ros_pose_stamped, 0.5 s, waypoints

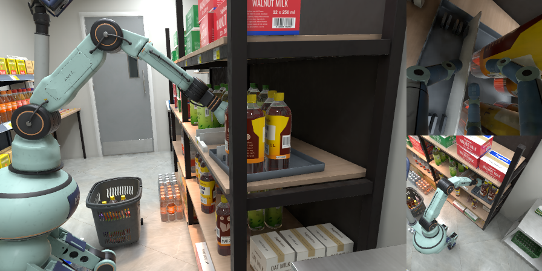R 702 -98 980, 73 -23 -64, -17 -97 16, 38, tips 0 -28 146, 23 14 146, -24 13 146. Base. Camera 292 -1009 1204, 24 94 -24, 97 -26 -4
pose: {position: {x: 0.7024, y: -0.0982, z: 0.9798}, orientation: {x: 0.904, y: -0.045, z: 0.411, w: 0.107}}
gripper: {position: 0.0383}
thumb: {thumb_x: 0.0000, thumb_y: -0.0276, thumb_z: 0.1464}
index: {index_x: 0.0231, index_y: 0.0135, index_z: 0.1461}
middle: {middle_x: -0.0235, middle_y: 0.0131, middle_z: 0.1461}
base: {forward: 0.0000, left: 0.0000, turn_left: 0.000}

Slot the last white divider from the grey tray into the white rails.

pose: {position: {x: 0.7359, y: -0.1096, z: 0.9216}, orientation: {x: 0.918, y: -0.055, z: 0.380, w: 0.100}}
gripper: {position: 0.0374}
thumb: {thumb_x: 0.0000, thumb_y: -0.0275, thumb_z: 0.1464}
index: {index_x: 0.0239, index_y: 0.0137, index_z: 0.1469}
middle: {middle_x: -0.0237, middle_y: 0.0131, middle_z: 0.1461}
base: {forward: 0.0001, left: -0.0001, turn_left: 0.000}
